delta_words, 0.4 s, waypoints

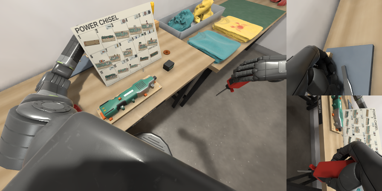R 383 316 242, 3 89 45, -100 0 7, 29, tips 14 24 124, 20 68 125, 5 69 125, -13 69 122, -27 65 109. L -293 468 647, -7 99 9, -22 7 -97, 0, tips 17 -35 105, 19 -55 107, 6 -44 69, -10 -41 61, -21 -40 56. Base. Head 26 57. Camera 474, -3 87 49, 100 3 0

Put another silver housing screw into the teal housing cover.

R up 1 close 15t502536486i500478492m499488495r500495499l501499500 L up 5 near 2 open 1t500499499i500501500m500500500r500500501l500500500 B500500500
